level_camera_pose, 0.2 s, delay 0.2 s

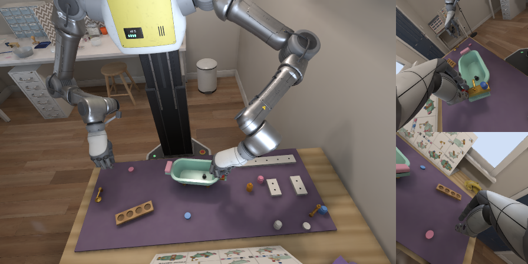R -381 659 476, 0 100 0, 15 0 -99, 2, tips 16 37 134, 17 63 135, 7 47 80, -11 44 71. L 55 652 414, -5 100 0, 100 5 6, 4, tips 16 -36 135, 26 -54 135, 6 -59 135, -11 -47 60. Base. Camera 780, -4 72 69, 100 5 0
R405665369500600500515500401002t500500500i500500500m500500500r500500500 L514663354495600500600505506004t500500500i500500500m500500500r500500500 B500500500

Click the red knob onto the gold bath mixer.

R409660369500600500515500401002r500501500 L514664354495600500600505506006t500501500i500499500m500499500
